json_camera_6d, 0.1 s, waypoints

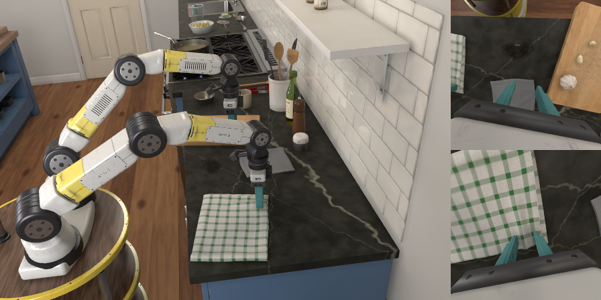R 118 174 1489, 7 85 51, 9 -52 85, 39. L 32 -81 1691, 7 85 52, 11 -52 85, 49. Camera 939, -7 -85 -51
{"right": {"position": [0.118, 0.174, 1.489], "rotation": [-0.993, 0.017, 0.115, 0.090, -0.520, 0.850], "gripper": 0.039}, "left": {"position": [0.032, -0.081, 1.691], "rotation": [-0.992, 0.006, 0.129, 0.107, -0.522, 0.846], "gripper": 0.049}}

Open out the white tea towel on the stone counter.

{"right": {"position": [0.118, 0.175, 1.490], "rotation": [-0.993, 0.016, 0.115, 0.090, -0.514, 0.853], "gripper": 0.029}, "left": {"position": [0.032, -0.082, 1.691], "rotation": [-0.992, 0.011, 0.125, 0.101, -0.522, 0.847], "gripper": 0.049}}
